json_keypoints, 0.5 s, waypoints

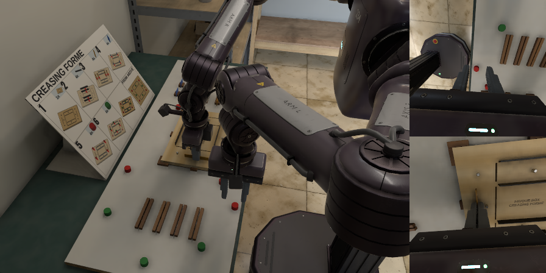R 468 93 44, 0 0 -100, 0 -100 0, 1. L 334 278 136, 0 0 -100, 100 0 0, 32. Base. Camera 295 738 733, 16 -72 -68, -98 -22 0
{"right": {"points": [468.8, 93.3, 164.0, 468.5, 103.8, 44.0, 468.4, 82.7, 44.0]}, "left": {"points": [334.4, 278.0, 256.4, 360.5, 278.1, 136.4, 308.2, 278.2, 136.4]}, "base": [0.0, 0.0, 0.000]}

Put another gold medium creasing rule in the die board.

{"right": {"points": [468.3, 93.2, 164.0, 468.1, 111.1, 44.0, 468.1, 75.0, 44.0]}, "left": {"points": [334.2, 277.9, 256.7, 360.4, 278.0, 136.7, 308.1, 278.0, 136.7]}, "base": [0.0, -0.1, 0.000]}
